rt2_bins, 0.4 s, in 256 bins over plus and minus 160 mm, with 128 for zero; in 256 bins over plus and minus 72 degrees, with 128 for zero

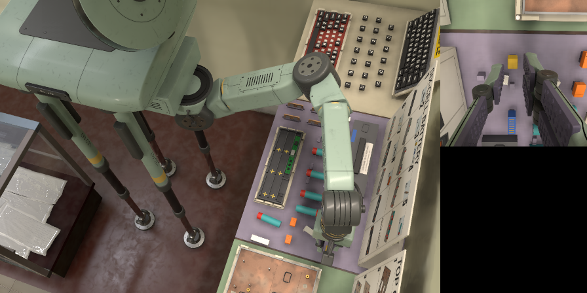R 669 -270 878, -1 1 -100, -100 -1 1, 21. Camera 654 -615 1991, -26 41 -87, 94 32 -12

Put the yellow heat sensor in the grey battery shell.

0 128 127 128 128 128 128 210
